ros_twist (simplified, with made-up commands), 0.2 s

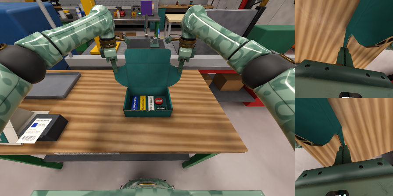R 610 -171 207, -3 0 -100, 96 -26 -3, 2. L 608 169 207, -4 0 -100, -97 -26 3, 2. Base. Head 0 48. Camera 147 0 503, 67 0 -75, 0 -100 0

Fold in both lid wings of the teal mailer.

right_twist: {linear: {x: -0.069, y: 0.034, z: 0.000}, angular: {x: -0.06, y: -0.04, z: -1.44}}
right_gripper: {position: 0.000}
left_twist: {linear: {x: -0.070, y: -0.032, z: 0.002}, angular: {x: 0.06, y: -0.03, z: 1.42}}
left_gripper: {position: 0.000}
cmd_vel: {linear: {x: 0.000, y: 0.000}, angular: {z: 0.00}}
head: {pan: 0.00, tilt: 0.00}
